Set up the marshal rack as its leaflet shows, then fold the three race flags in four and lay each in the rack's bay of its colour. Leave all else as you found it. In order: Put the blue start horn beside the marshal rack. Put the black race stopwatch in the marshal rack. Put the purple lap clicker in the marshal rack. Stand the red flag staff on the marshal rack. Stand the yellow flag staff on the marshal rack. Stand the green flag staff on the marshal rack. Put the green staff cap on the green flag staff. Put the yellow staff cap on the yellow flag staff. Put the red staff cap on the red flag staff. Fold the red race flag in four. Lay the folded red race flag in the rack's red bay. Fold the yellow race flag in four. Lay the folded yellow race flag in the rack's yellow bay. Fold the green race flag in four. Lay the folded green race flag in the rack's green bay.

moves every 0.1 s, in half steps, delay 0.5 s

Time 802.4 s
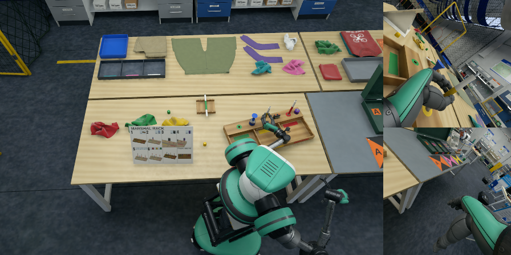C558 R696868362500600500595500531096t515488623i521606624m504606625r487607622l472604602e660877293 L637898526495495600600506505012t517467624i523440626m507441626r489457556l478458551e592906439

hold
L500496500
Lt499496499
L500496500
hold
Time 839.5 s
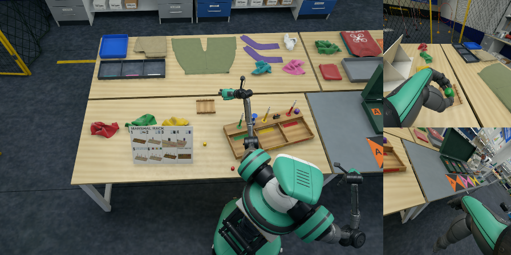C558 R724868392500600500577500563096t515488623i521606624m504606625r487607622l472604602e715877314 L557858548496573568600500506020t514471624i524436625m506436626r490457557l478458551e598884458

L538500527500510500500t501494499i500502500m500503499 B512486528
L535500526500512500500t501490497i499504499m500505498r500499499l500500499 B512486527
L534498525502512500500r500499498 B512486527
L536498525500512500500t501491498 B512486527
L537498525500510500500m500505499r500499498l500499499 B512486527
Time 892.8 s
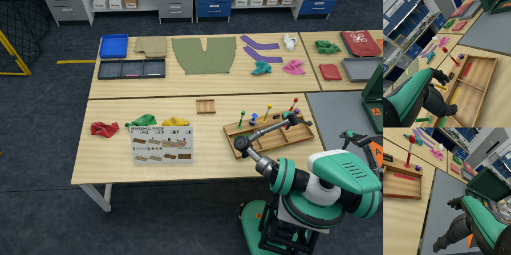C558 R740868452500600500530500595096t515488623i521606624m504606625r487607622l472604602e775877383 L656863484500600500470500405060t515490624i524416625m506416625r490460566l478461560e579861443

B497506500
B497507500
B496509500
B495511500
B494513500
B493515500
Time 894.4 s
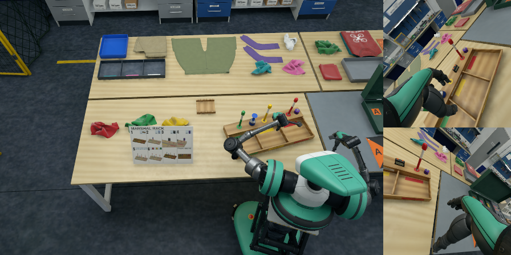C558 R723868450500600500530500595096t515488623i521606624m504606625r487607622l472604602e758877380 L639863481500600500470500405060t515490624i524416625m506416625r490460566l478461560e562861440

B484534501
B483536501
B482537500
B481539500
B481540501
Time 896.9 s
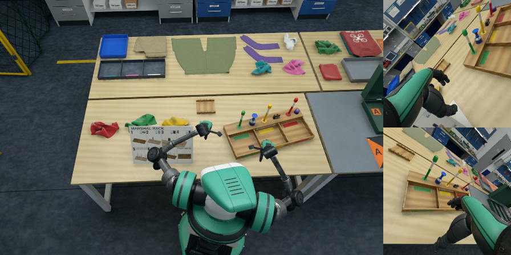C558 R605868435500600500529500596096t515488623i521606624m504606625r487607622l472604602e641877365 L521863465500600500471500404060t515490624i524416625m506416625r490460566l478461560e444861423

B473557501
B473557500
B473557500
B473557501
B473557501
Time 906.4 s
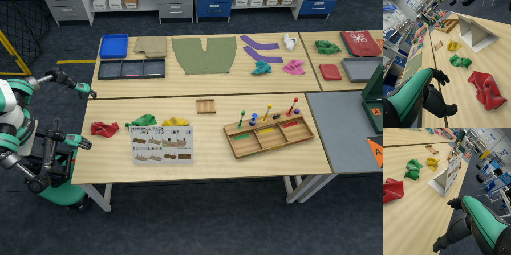C558 R325868447500600500600500510096t515488623i521606624m504606625r487607622l472604602e274877386 L320863536500600500400500490060t515490624i524416625m506416625r490460566l478461560e252861590

hold
hold
E489502
E464507
E432513
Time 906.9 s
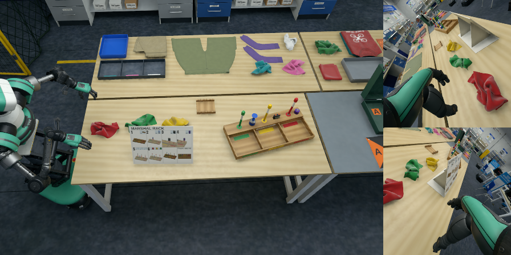C558 R325868447500600500600500509096t515488623i521606624m504606625r487607622l472604602e274877387 L321863536500600500400500491060t515490624i524416625m506416625r490460566l478461560e253861592

E405519
E397521
E411518
E442512
hold
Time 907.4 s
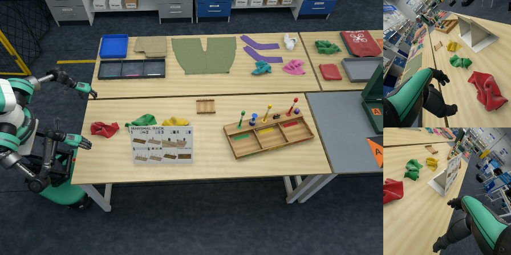C558 R325868447500600500600500509096t515488623i521606624m504606625r487607622l472604602e274877387 L321863536500600500400500491060t515490624i524416625m506416625r490460566l478461560e253861592

hold
hold
hold
hold
hold
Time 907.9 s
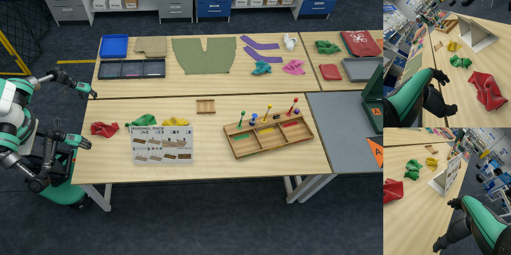C558 R325868447500600500600500509096t515488623i521606624m504606625r487607622l472604602e274877387 L321863536500600500400500491060t515490624i524416625m506416625r490460566l478461560e253861592

L506508501500508500500
L512516499500516500500t500499500m500501500
L516526499500526500500i500501500
L520528498500532500500i500501500
L522532498500534500500t500495500i500503500m500502500r500500499l501500499
L522532496498534500500t500498500i500502500r499500500l501500500
L520534496498534498500t500496500i500502500m500503500
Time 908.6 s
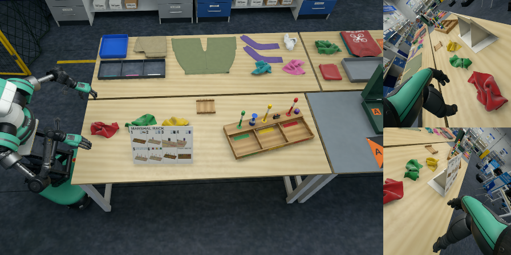C558 R325868447500600500600500509096t515488623i521606624m504606625r487607622l472604602e274877387 L321864536500600500400500493060t515490624i524416625m506416625r490460566l478461560e253861592

L522534496500534498500t499500500i501500500m500501500
L522534496500534500500i500501500
L522534496500534500500
L522532496498532500500i500501500m500501500
L522532496498532498500t500499500i500502500m500502500
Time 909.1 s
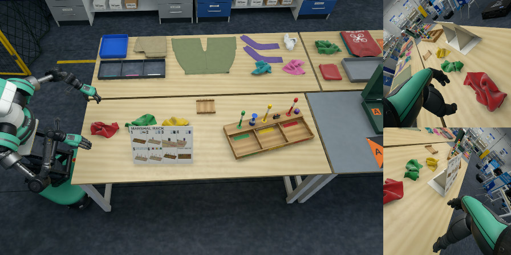C558 R325868447500600500600500509096t515488623i521606624m504606625r487607622l472604602e274877387 L326871536499600500402499519054t515487624i523418625m506418625r490460566l479461559e250864593

L522532496500534498500t501496500l500500499
L522532498500534500500t500498500i500502500l500499500
L522532496500534500500t500496500i500502500m500503500l500500499
L522532496500534500500t500501500i500501500m500501500l500500501
L522534496500534498500t500500499i500501500
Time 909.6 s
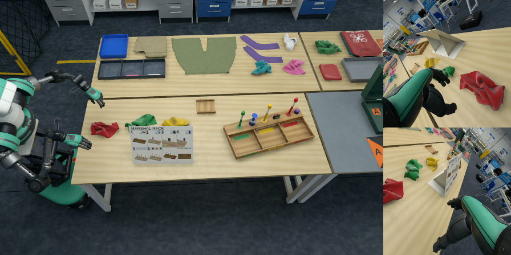C558 R325868447500600500600500509096t515488623i521606624m504606625r487607622l472604602e274877387 L332880535499600500412499547053t515487625i524419625m506419625r490460566l479461560e250867592

L522534498500534498500t500499500m500501500
L522536498500534500500t500499500i500501500
L522534498500534500500t500499500i500502500
L522534498500534500500t500496500i500503500m500502500r501500499l500500499
L520536498500534500500t500499500i500501500m500501500r501500500
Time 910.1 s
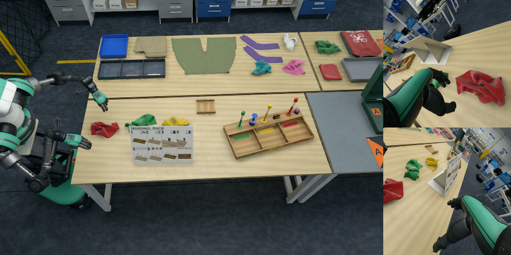C558 R325868447500600500600500509096t515488623i521606624m504606625r487607622l472604602e274877387 L338888534500600500430500571047t515483625i524422625m506422625r490460566l479461559e253870588

L520544496500534500500t500496500i500502500m500503500r500500499
L519554492500532498500t500501500i500501500m500501500r500500501
L519562492500532498500
L519562494500534500500t500501500
L519560494500534500500
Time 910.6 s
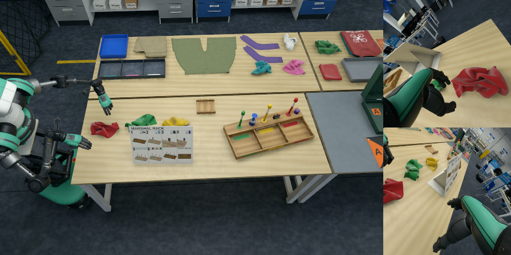C558 R325868447500600500600500509096t515488623i521606624m504606625r487607622l472604602e274877387 L344897533500600500454500589044t515482624i524424625m506424625r490460566l478461560e260871581

L517560494500534500500m500501500
L513552493502528498500t500499500m501500500r500500499
L509542495502520498500
L505536494500510498500
L502534496500504500500
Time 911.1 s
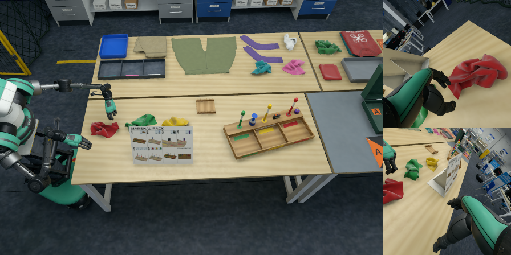C558 R325868447500600500600500509096t515488623i521606624m504606625r487607622l472604602e274877387 L349911532500600500482500598041t515482624i524425625m506425625r490460567l478461559e267872572

L500530496
L501522494
L500516496m499500500
L500512498
hold
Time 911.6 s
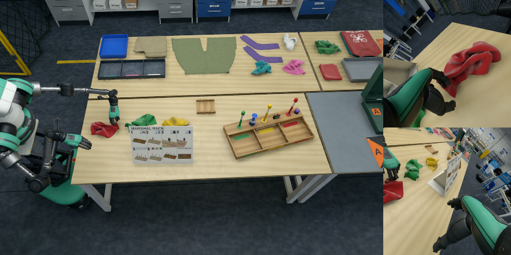C558 R325868447500600500600500509096t515488623i521606624m504606625r487607622l472604602e274877387 L352924530500600500504500600041t515481624i524425625m507426625r490460566l478461559e275870561

hold
hold
Lt500497500i500503500m500502500
Lt500496500i500502500
L500506500t501486497i499507499m500506498r500500498l501500499
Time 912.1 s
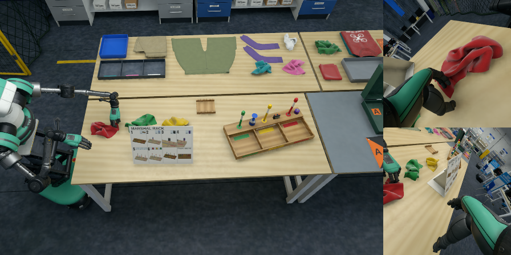C558 R325868447500600500600500509096t515488623i521606624m504606625r487607622l472604602e274877387 L352929529500600500504500600040t515481624i524426625m506426625r490460566l478461559e275870558

Lt502475494i499512498m500511497r500500497l501500497
Lt502474492i499513497m500512496r500500497
Lt499509502i500497501m500497502r500500502l500500502
Lt498515505i501495502m500496503l500500503
Li501493503r500500502l500500502
Li501495502m500499501r500500501l500500501
Lt500500501i500501501m500502501
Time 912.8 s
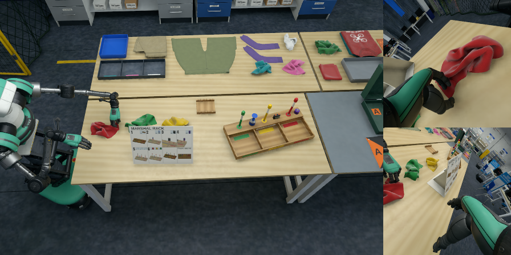C558 R325868447500600500600500509096t515488623i521606624m504606625r487607622l472604602e274877387 L352929529500600500504500600022t516468622i523432624m506432623r490460564l479461558e276870558

Lt501489497i500504499m500505498r500500499l500500499
Lt502478493i499509497m500510496r500500497l501500497
Lt502476492i499510497m500511496
Lt503476489i498512496m499511495r500500497l501500497
Lt502483492i499510497m499509497r500500497l500500497
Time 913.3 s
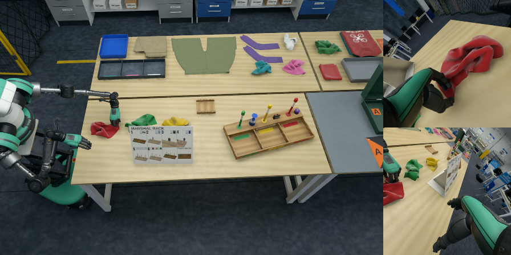C558 R325868447500600500600500509096t515488623i521606624m504606625r487607622l472604602e274877387 L352929529500600500504500600023t515471624i523435625m506433625r490460566l479461559e276870558

Lt498516506i501495502m500495504r500500503l500500503
Lt499512506i501496502m501494504
Lt500501501i500502500m501500501r499499501l500499502
Lt500505502i501499502m501500502r500499501l500500501
Li501500502r500500501
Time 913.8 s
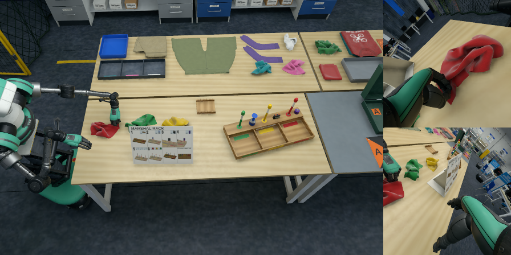C558 R325868447500600500600500509096t515488623i521606624m504606625r487607622l472604602e274877387 L352929529500600500504500600000t517450618i523443623m505445621r490460563l479461556e275870558

Lm500497501
Lt500492498i499501500m500503499r500500499l500500499
Lt502482494i499505498m499507497r500500497l500500497
Lt503473488i498510495m499513494l501500497
Lt504472485i498513494m499514493r500500497l501499497
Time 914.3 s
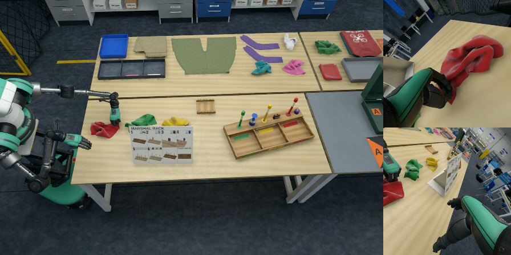C558 R325868447500600500600500509096t515488623i521606624m504606625r487607622l472604602e274877387 L352929529500600500504500600000t516458622i523444624m506444624r490460565l479461559e276870558

Lt504474485i497514494m499513493r500500497l501499498
Lt499506504i500501502m500500503r500500503l500500503
Lt499506504m500501503
Lt499504503i500503501m499502502
Lt499498501i500505500m500504500
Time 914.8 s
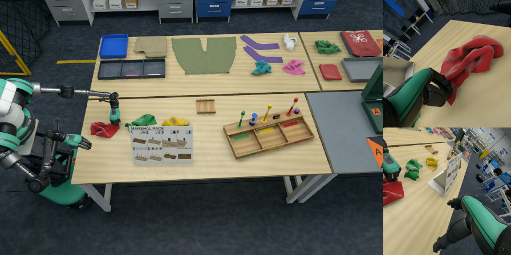C558 R325868447500600500600500509096t515488623i521606624m504606625r487607622l472604602e274877387 L352929529500600500504500600000t516452621i523445624m506448623r490460563l479461557e276870558

Li500506499l500500501
Lt499495499m500502499
Lt501480492i497512495m499510495r500500498l500500499
Lt503467484i494518492m498516491r500500497l500500497
Lt504461478i493521490m497519488l501500497
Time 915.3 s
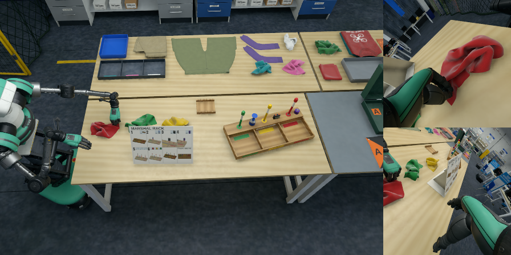C558 R325868447500600500600500509096t515488623i521606624m504606625r487607622l472604602e274877387 L352929529500600500504500600000t516456624i523447626m506450625r491460566l479461559e276870558

Lr500500497l501500497
Lr500500497
L500504500l500500498
L498496500r499500497l500500498
L498488500l500500498
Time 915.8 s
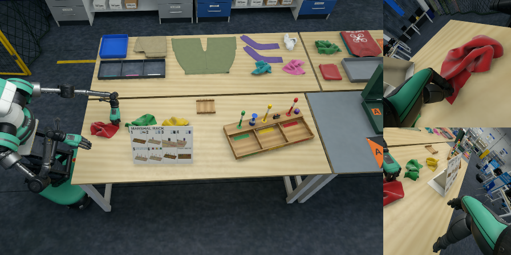C558 R325868447500600500600500509096t515488623i521606624m504606625r487607622l472604602e274877387 L352929529500600500504500600000t516453625i525451625m507454625r491460564l479461558e275870558

L500474498r500499497l500499498
L500468498r500499498l500499498
L500478498
Lr500499499l500499499
Lt500505500i500498500m501496500r500499502l500500502
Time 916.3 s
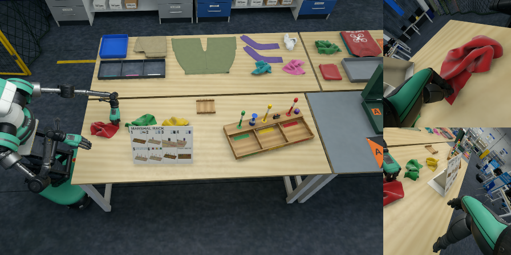C558 R325868447500600500600500509096t515488623i521606624m504606625r487607622l472604602e274877387 L352929529500600500504500600000t515451624i524451625m506454625r490460560l479461554e275870558

Lr500500505l500501504
Lr500500506l501501505
Lt501485494i497510496m499505497
Lt503470484i494518492m498513492r500500499l500499500
Ll500500498
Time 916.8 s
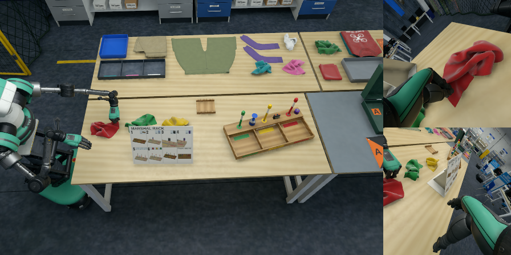C558 R325868447500600500600500509096t515488623i521606624m504606625r487607622l472604602e274877387 L352924529500600500504500600000t515451624i524451625m506454625r490459557l478459552e275870560

Lt502482491i496510496m499508496r500500497l500500498
Lt501486494i496505498m499505497l500499498
Li496506497m500506497r499499499l500499499
Lt503481491i496510495m501507496
Lt503482491m500507496r500499499
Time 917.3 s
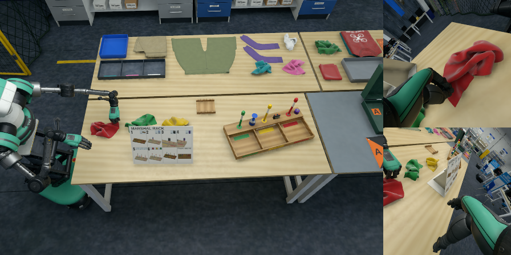C558 R325868447500600500600500509096t515488623i521606624m504606625r487607622l472604602e274877387 L352924529500600500504500600000t516453623i525451625m506452624r490459562l479460556e275870560

Lt500487494i497510496m499505497
Lt499491496i497508497m498502499r501500500
Lt501482491i496512495m499507496r499500500
Lt502481491i495513495r499500500
Lt502479489i495514494m499508495l500500499
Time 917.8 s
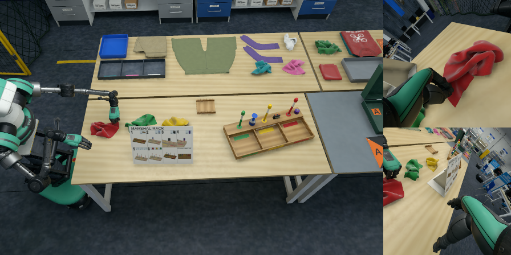C558 R325868447500600500600500509096t515488623i521606624m504606625r487607622l472604602e274877387 L352924529500600500504500600000t517452623i525448626m507453624r490459560l478459554e275870560

Lt502481490i496513494r500500499
Lt501486493i497511495m499505497
Lt499493497i498509497m498501500r501500500l501500500
Lt500486494i496511496m498504498r500500501l501500501
Lt502478488i495515493m499508495l501500500
Lt502483491i496512494m500506496r499500500
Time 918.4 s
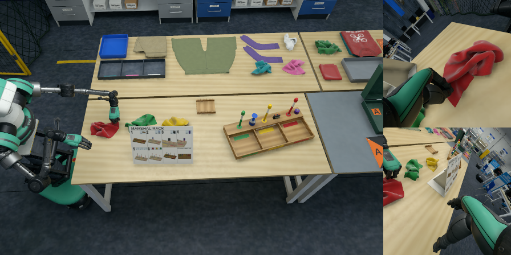C558 R325868447500600500600500509096t515488623i521606624m504606625r487607622l472604602e274877387 L352924529500600500504500600000t516451623i524448626m506453623r490458559l478459554e275870560

Lt502484493i497512495m500506497r500500499
Lt501482492i497516494
Lt501481491i495514494m498507496
Lt498497498i497507497m499500500
Lt500493497i497508497m500501499r500500502l500501502
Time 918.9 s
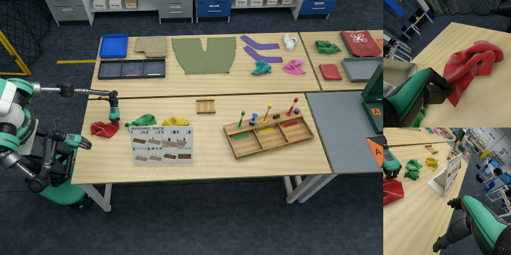C558 R325868447500600500600500509096t515488623i521606624m504606625r487607622l472604602e274877387 L352924529500600500504500600000t516451622i524449626m506454623r490458559l479459554e275870560

Lt503479488i495515493m501508495r500500501l500500501
Lt503477487m499509494r500499499l500500499
Lt502479489i495515493m499508495
Lt502480489
Lt501482491i494511495m499506497
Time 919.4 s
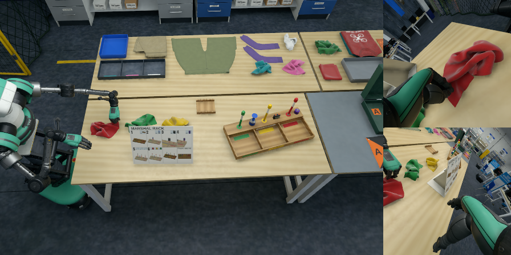C558 R325868447500600500600500509096t515488623i521606624m504606625r487607622l472604602e274877387 L352924529500600500504500600000t515450622i525449626m504455623r490459559l479459553e275870560

Lm499506497
Lt500484492i493509496
Lt499490495i494507497m499503499
Lt499491496m499502499r500501501l500500501
Lt500489495i496512495m499503499
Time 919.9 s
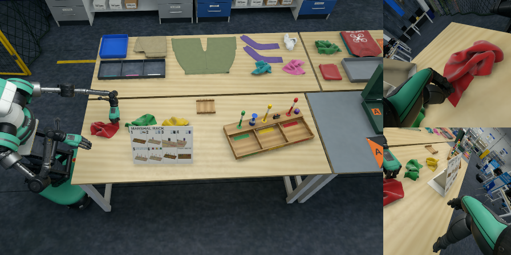C558 R325868447500600500600500509096t515488623i521606624m504606625r487607622l472604602e274877387 L352924529500600500504500600000t517448621i527451625m506455622r490458558l479459553e275870560

Lt500486493i496514494m499503498
Lt501485492i496514494m499504498
Lt502482491i495515494m499505497
Lt503478487i494516493m500507496r500499499l500500499
Lt504477486i495516492m500507495r500499498l500499499
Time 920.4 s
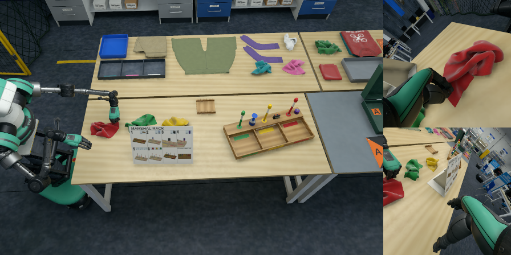C558 R325868447500600500600500509096t515488623i521606624m504606625r487607622l472604602e274877387 L352924529500600500504500600000t517449622i525447626m506456622r490458558l478459553e275870560

Lt503482490i495514494m500505498
Li495510495m500504498
Lt504484491i497512494
Lt503488494i498511495m500500501
Lt503487492m500502499
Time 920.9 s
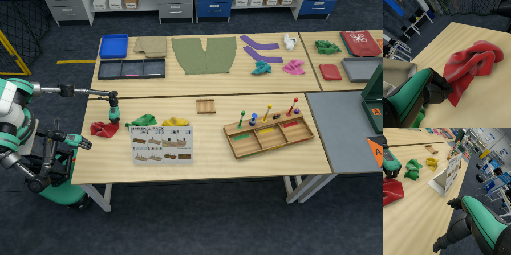C558 R325868447500600500600500509096t515488623i521606624m504606625r487607622l472604602e274877387 L352924529500600500504500600000t515447621i524450625m505458620r490458559l478460553e275870560

Lt503487493m500502499
hold
L498494502500494500500t503491495i498508496m500500501r500500501l501501501
L498488502500486500500t502502501i500503499m500495503r500501504l500500502
L495484506500476500500t501517504i502490502m501485505l501502505
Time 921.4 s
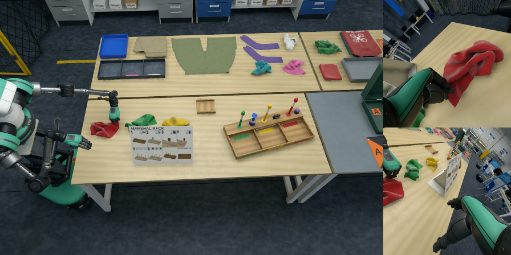C558 R325868447500600500600500509096t515488623i521606624m504606625r487607622l472604602e274877387 L352924529500600500504500600000t515444620i523453624m505460620r490458557l478459552e275870560

L493480505500470500500t501519505i501492501m501485506r500502507l500501503e470514543
L493478505500466500500t500520505i501491501m500484506
L493474505500466500500m501485507r500501503l500500502
L493474505498466500500t500522506i502490502m501483507r500500501
L494476503498466500500i501491502m501485507
